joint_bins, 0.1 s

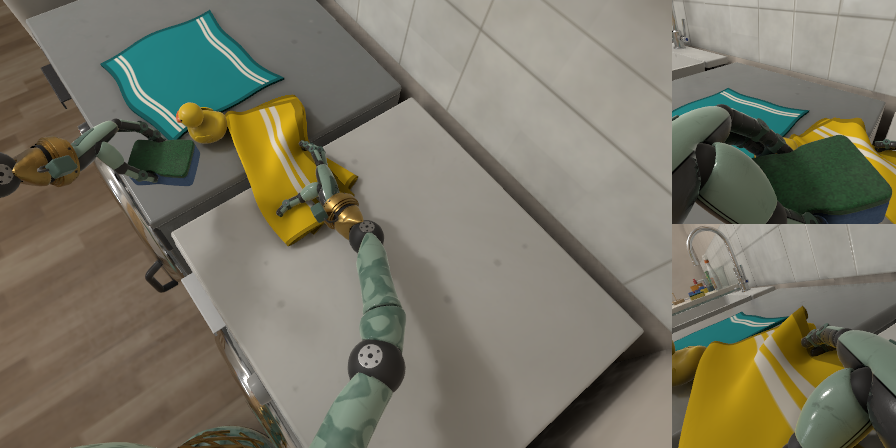R joints 90 27 66 44 15 -27 -24, 609 -85 14, 12 91 -41, 99 -11 7, 81, tips 13 -31 89, 18 110 90, 3 111 91. L joints 141 30 29 85 -7 -17 20, 536 99 131, 14 -73 -67, -99 -16 -4, 49, tips 13 -6 104, 18 -68 106, 4 -69 105. Torso joints 549. Camera 191 -200 710, 44 2 -90, 15 -99 6

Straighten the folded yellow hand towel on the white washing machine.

132 133 127 144 129 145 129 255 128 128 128 128 128 128 128 128 128 128 128 128 128 128 128 128 110 128 128 128 128 128 128 128 128 128 128
